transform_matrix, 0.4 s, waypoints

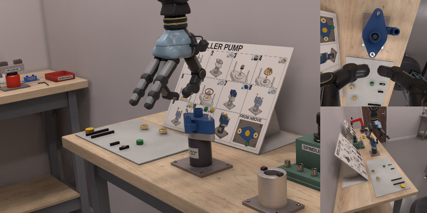R 662 -396 1024, 0 0 -100, -93 -35 0, 14, tips 0 -20 158, 30 124 157, 0 18 161, -30 125 157. Base. Camera 226 -1652 1334, 28 93 -24, 95 -31 -8
matrix: 0.355 -0.935 0.002 0.662 -0.935 -0.355 0.000 -0.396 0.000 -0.002 -1.000 1.024; gripper: 0.014; thumb: 0.000 -0.020 0.158; index: 0.030 0.124 0.157; middle: 0.000 0.018 0.161; ring: -0.030 0.125 0.157
base: 0.000 0.000 0.000

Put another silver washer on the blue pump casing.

matrix: 0.754 -0.657 0.001 0.620 -0.657 -0.754 -0.003 -0.342 0.003 0.001 -1.000 0.996; middle: 0.000 0.017 0.160
